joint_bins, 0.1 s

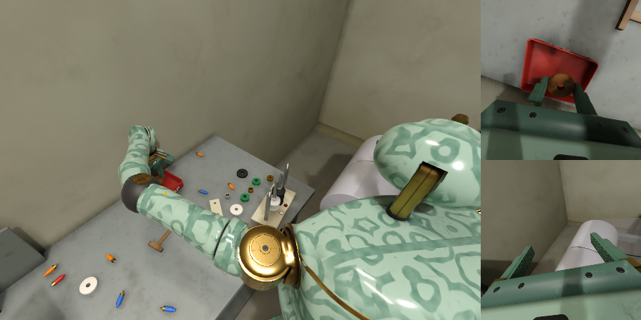R joints 26 4 13 144 148 106 145, 520 -341 1007, 92 -20 -34, -21 -98 2, 110. L joints 110 61 -113 55 -107 96 -160, 549 564 876, -1 0 -100, -83 56 1, 49. Torso joints 241. Base. Camera -115 312 1594, 72 -8 -69, -11 -99 1

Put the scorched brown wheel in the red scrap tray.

128 128 128 128 128 128 128 255 128 128 128 128 128 128 128 90 128 128 128 128
